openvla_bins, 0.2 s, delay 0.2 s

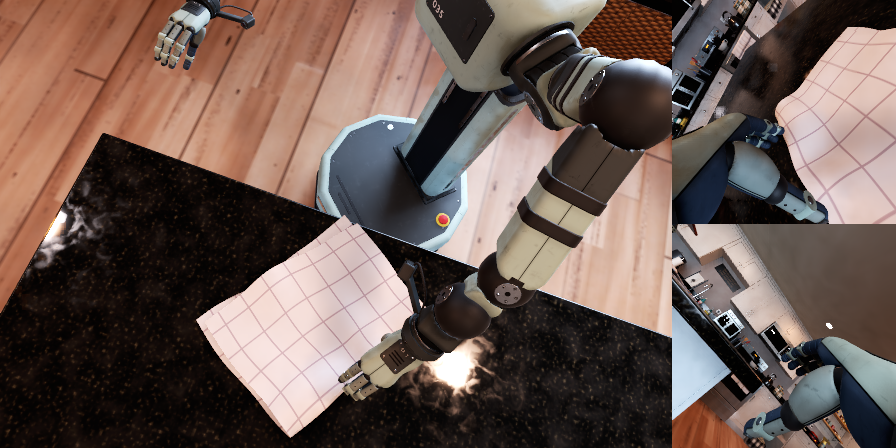R -297 -304 948, -41 88 26, -7 25 -97, 74, tips 13 -4 104, 18 83 105, 3 83 105, -10 83 102. L 52 209 769, -15 31 94, 77 -57 31, 81, tips 12 11 103, 18 -89 104, 3 -90 105, -10 -90 102. Camera 1765, 13 -31 -94

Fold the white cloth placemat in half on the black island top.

128 128 128 128 128 128 235 128 128 128 128 128 128 128 128 128 128 128 128 126 130 142 127 129 129 255 128 128 128 128 128 128 128 128 128 128 128 128
